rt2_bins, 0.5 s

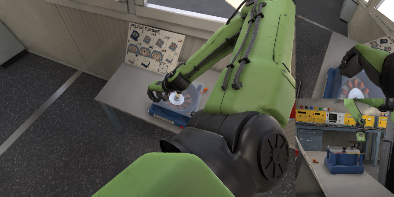R 373 -295 175, -7 3 -100, 98 18 -7, 18, tips 17 30 124, 24 63 126, 6 61 125, -10 41 57. Base. Head -37 57. Camera 107 -43 747, 43 -33 -84, -61 -80 0

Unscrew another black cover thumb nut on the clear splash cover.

0 127 128 126 121 115 192 248 127 128 128 128 128 128 128 128 128 128 129 127 128 128 128 128 128
